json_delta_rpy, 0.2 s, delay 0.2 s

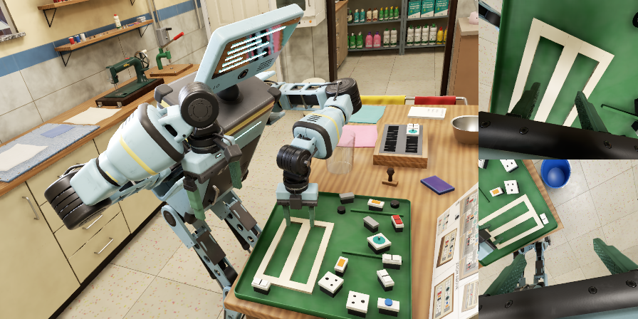R 379 -356 338, 0 -1 -100, 0 -100 1, 110. L 394 -82 75, 0 -1 -100, 92 38 0, 58. Base. Camera 843 -775 757, -60 64 -48, 78 60 -16

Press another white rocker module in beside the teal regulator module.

{"base": {"forward": 9.0, "left": -28.7, "turn_left": -3.3}}
